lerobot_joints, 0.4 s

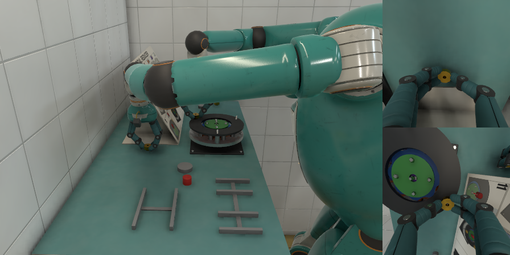R joints 90 36 -66 93 82 -93 39, 473 -33 90, 0 0 -100, 82 57 0, 14, tips 0 -16 144, 12 15 145, -12 15 146. L joints 86 41 -72 69 -93 78 67, 573 123 19, 0 -10 -100, 93 36 -4, 15, tips 0 15 144, 12 -16 146, -12 -17 146. Torso joints 462. Base. Camera 41 829 452, 43 -81 -39, -89 -46 0
{"right_j1.pos": 89.5, "right_j2.pos": 36.2, "right_j3.pos": -66.1, "right_j4.pos": 92.5, "right_j5.pos": 82.3, "right_j6.pos": -93.4, "right_j7.pos": 39.1, "right_grip.pos": 11, "right_thumb_x.pos": 0.0, "right_thumb_y.pos": -15.5, "right_thumb_z.pos": 144.2, "right_index_x.pos": 11.5, "right_index_y.pos": 14.8, "right_index_z.pos": 145.3, "right_middle_x.pos": -11.5, "right_middle_y.pos": 15.4, "right_middle_z.pos": 145.7, "left_j1.pos": 85.8, "left_j2.pos": 40.6, "left_j3.pos": -71.9, "left_j4.pos": 69.4, "left_j5.pos": -93.0, "left_j6.pos": 78.3, "left_j7.pos": 67.2, "left_grip.pos": 12, "left_thumb_x.pos": 0.0, "left_thumb_y.pos": 15.4, "left_thumb_z.pos": 144.1, "left_index_x.pos": 11.5, "left_index_y.pos": -15.9, "left_index_z.pos": 146.1, "left_middle_x.pos": -11.5, "left_middle_y.pos": -16.9, "left_middle_z.pos": 145.9, "t1.pos": 462.1, "forward.pos": 0.0, "left.pos": 0.0, "turn_left.pos": 0.0}

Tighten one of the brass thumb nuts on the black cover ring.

{"right_j1.pos": 87.9, "right_j2.pos": 34.9, "right_j3.pos": -63.2, "right_j4.pos": 92.2, "right_j5.pos": 80.3, "right_j6.pos": -96.0, "right_j7.pos": 91.7, "right_grip.pos": 0, "right_thumb_x.pos": 0.0, "right_thumb_y.pos": 10.6, "right_thumb_z.pos": 129.7, "right_index_x.pos": 11.5, "right_index_y.pos": -3.8, "right_index_z.pos": 136.5, "right_middle_x.pos": -11.5, "right_middle_y.pos": -6.0, "right_middle_z.pos": 136.1, "left_j1.pos": 85.8, "left_j2.pos": 40.6, "left_j3.pos": -71.9, "left_j4.pos": 69.4, "left_j5.pos": -93.0, "left_j6.pos": 78.3, "left_j7.pos": 67.2, "left_grip.pos": 0, "left_thumb_x.pos": 0.0, "left_thumb_y.pos": -2.1, "left_thumb_z.pos": 135.5, "left_index_x.pos": 11.5, "left_index_y.pos": -1.9, "left_index_z.pos": 140.2, "left_middle_x.pos": -11.5, "left_middle_y.pos": -2.6, "left_middle_z.pos": 140.7, "t1.pos": 462.0, "forward.pos": 0.1, "left.pos": -0.1, "turn_left.pos": 0.0}
